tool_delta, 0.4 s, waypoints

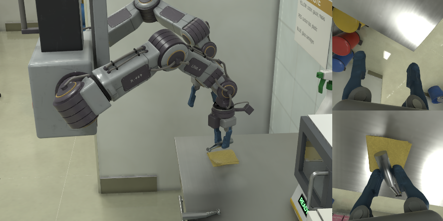R 163 713 1350, 0 100 0, 56 0 -83, 17. L 116 648 1514, 0 100 0, -95 0 -31, 72. Base. Camera 773, 0 41 91, 100 1 0

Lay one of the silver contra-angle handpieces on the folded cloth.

R516490508500500536492 L500500500499499500500 B500500500
